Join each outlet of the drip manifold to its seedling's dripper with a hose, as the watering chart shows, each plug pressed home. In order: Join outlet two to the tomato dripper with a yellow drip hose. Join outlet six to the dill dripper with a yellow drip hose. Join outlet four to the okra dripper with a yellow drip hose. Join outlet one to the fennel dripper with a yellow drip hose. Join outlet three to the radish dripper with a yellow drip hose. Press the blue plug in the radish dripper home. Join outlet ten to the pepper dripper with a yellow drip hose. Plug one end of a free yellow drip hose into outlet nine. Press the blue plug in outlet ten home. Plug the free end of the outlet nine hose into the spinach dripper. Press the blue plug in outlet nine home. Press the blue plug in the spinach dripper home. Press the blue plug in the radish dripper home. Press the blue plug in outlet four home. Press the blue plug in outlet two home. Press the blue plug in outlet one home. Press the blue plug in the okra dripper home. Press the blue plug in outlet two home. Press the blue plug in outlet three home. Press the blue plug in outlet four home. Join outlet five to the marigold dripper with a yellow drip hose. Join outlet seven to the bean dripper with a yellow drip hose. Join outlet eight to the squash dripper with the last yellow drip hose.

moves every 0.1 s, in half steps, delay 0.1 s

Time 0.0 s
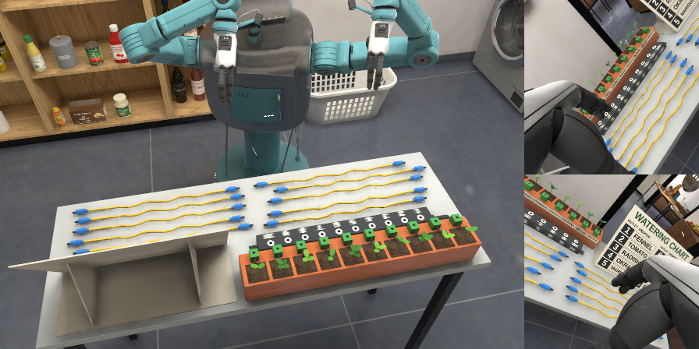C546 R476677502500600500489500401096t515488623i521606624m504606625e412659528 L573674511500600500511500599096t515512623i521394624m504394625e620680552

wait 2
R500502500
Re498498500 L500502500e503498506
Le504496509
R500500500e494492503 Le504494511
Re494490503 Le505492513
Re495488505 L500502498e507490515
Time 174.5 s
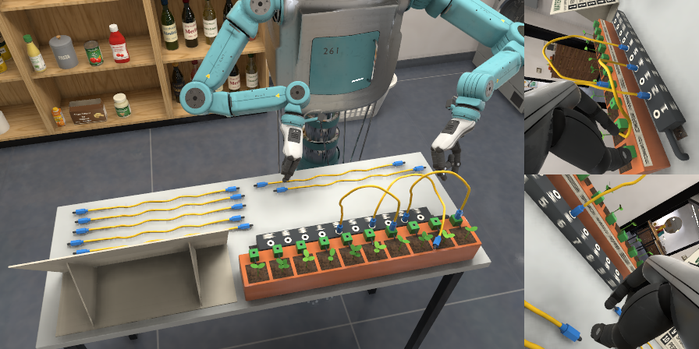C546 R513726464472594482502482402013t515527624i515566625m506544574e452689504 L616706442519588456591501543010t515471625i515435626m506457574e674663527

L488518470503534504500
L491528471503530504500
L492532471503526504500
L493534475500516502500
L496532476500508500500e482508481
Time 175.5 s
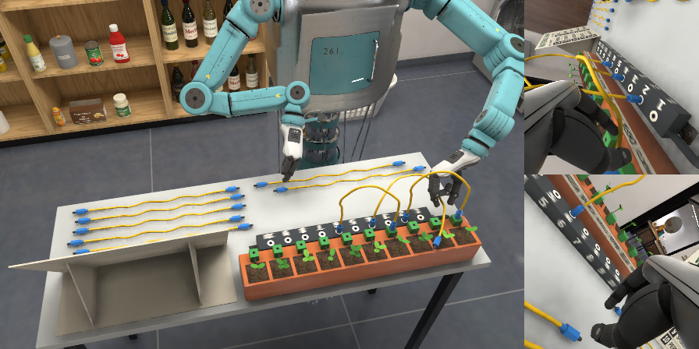C546 R513726464472594482502482402013t515527624i515566625m506544574e452689504 L613718431505589455598503518010t515471625i515435626m506457574e666667517

hold
L500500500
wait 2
L500498500
L500496500
hold
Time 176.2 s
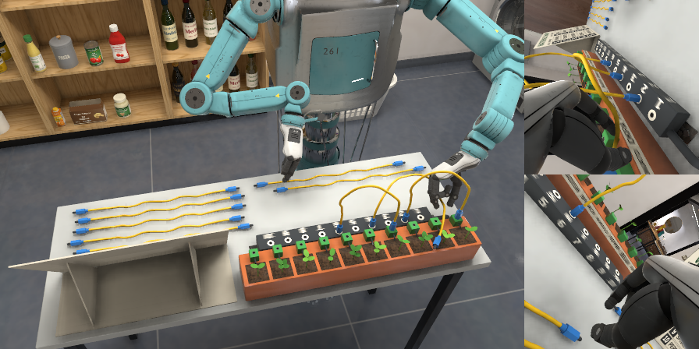C546 R513726464472594482502482402013t515527624i515566625m506544574e452689504 L613719431505589455598503518010t515471625i515435626m506457574e666667517

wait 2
Lt500495500i501507500
hold
Lt500495500i501507500
Lt500495500i500507500
Lt500495500i500507500
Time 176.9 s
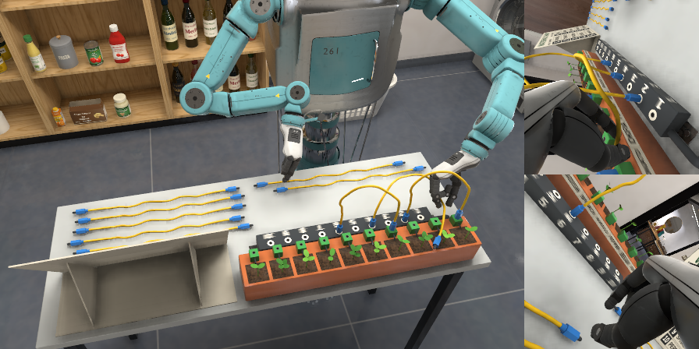C546 R513726464472594482502482402013t515527624i515566625m506544574e452689504 L613719431505589455598503518002t515466625i516442626m506457574e666667517

Lt500495500i501508499
Lt500495500i502509498
Lt500493499i501507498
Lt500496498i501506498
Lt500491497i501511497m500500499
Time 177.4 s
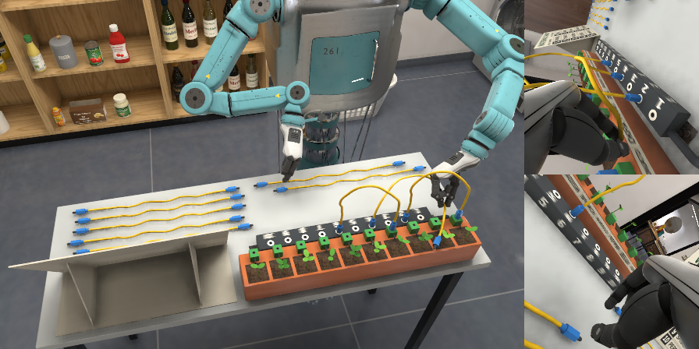C546 R513726464472594482502482402013t515527624i515566625m506544574e452689504 L613719431505589455598503518000t515463625i517447626m506457574e666667517

Lt501486495i503516494m500500497
Lt501483495i503516494
Lt501484495m500500497
Lm500500497
Lm500500497
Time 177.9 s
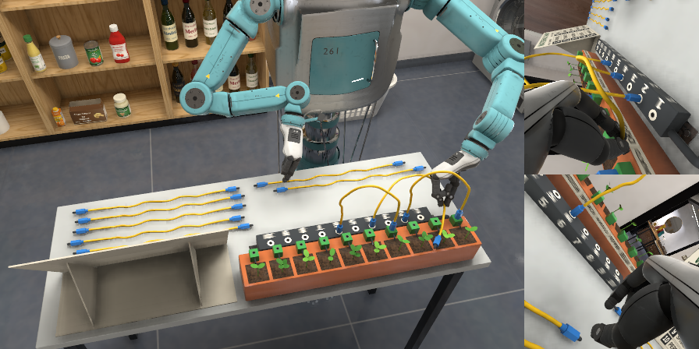C546 R513726464472594482502482402013t515527624i515566625m506544574e452689504 L613719431505589455598503518000t518461625i523450626m506457570e666667517

Lm500500497
Lm500500497
Lm500500497
L500494500m500500497
L500482500m500500497
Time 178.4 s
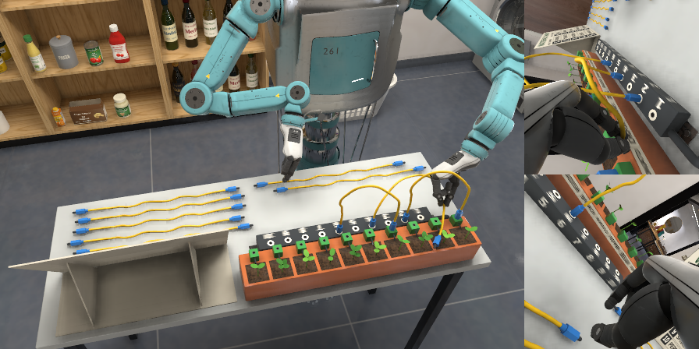C546 R513726464472594482502482402013t515527624i515566625m506544574e452689504 L613718431505589455598503518000t518461625i523450626m506457566e666666517

L500472502m500499498
L501464506m500499498
L504462509m500499499
L503462514
L504468522500498500500
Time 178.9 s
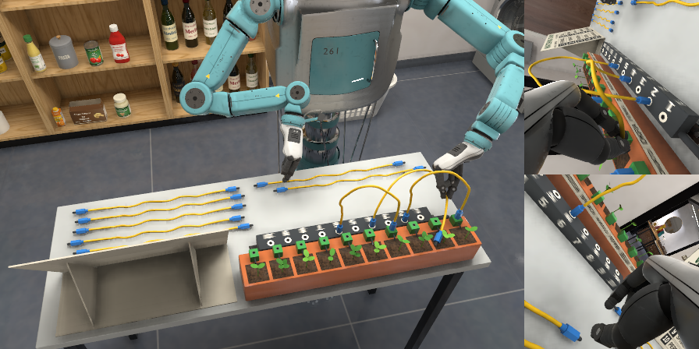C546 R513726464472594482502482402013t515527624i515566625m506544574e452689504 L614709433505589455598503518000t518461625i523450626m506455563e669663519

L503472528500494500500
L502478534500492500500
L499484537500492500500
L497492539500490502500
L493496540500486502500
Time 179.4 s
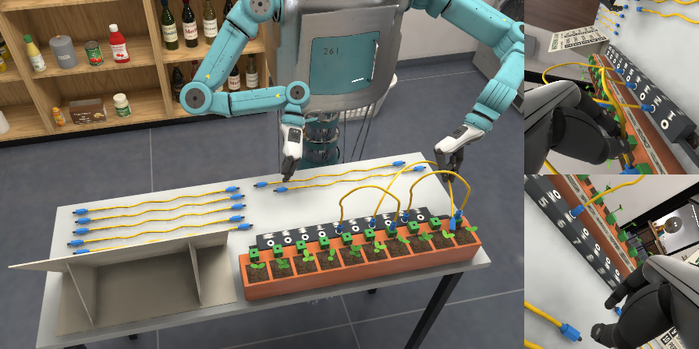C546 R513726464472594482502482402013t515527624i515566625m506544574e452689504 L614704442508589455597504525000t518461625i523450626m506455563e675660526

L491500540500484500500
L487504539502482500500
L485506539502478500500
L485504537500476500500
L482504534500476500500
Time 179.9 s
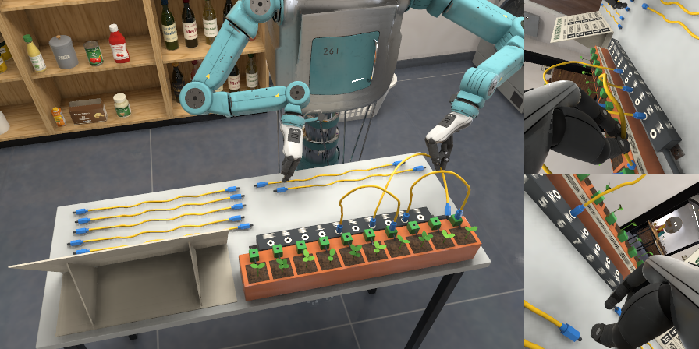C546 R513726464472594482502482402013t515527624i515566625m506544574e452689504 L612704452516589457591503541000t518461625i523450626m506455563e677662531

L481504530500478500500
L484504525500480500500e496512501
L488504521500484500500e495508497
L492504512500490500500
L497502505
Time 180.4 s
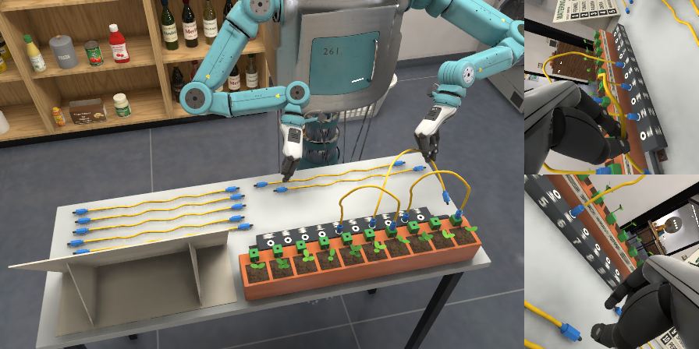C546 R513726464472594482502482402013t515527624i515566625m506544574e452689503 L608705459524589461582503557000t518461625i523450626m506455563e676665532

L498500500500498500500
hold
hold
hold
hold
